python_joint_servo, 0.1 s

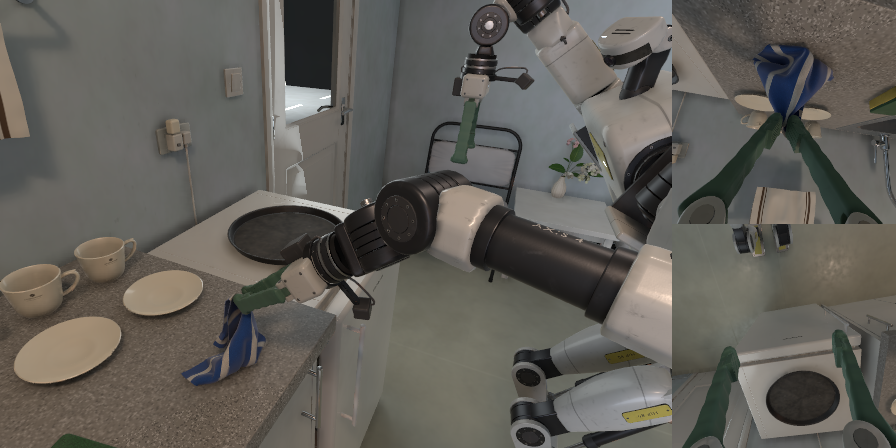R joints 166 -5 -91 90 -84 43 -173, 429 57 1180, 0 0 -100, 0 100 0, 124. L joints 145 85 -111 112 -45 -22 -68, 659 565 1034, 78 6 -62, -7 100 0, 7. Torso joints 383. Camera 352 959 1412, 35 -82 -45, -91 -41 4
right.servo_j([2.895, -0.083, -1.592, 1.579, -1.461, 0.759, -3.012])
right.gripper.move(0.124)
left.servo_j([2.528, 1.484, -1.932, 1.962, -0.780, -0.385, -1.183])
left.gripper.move(0.007)
torso.move(0.383)

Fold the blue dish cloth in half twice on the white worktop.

left.servo_j([2.518, 1.482, -1.936, 1.960, -0.767, -0.388, -1.186])
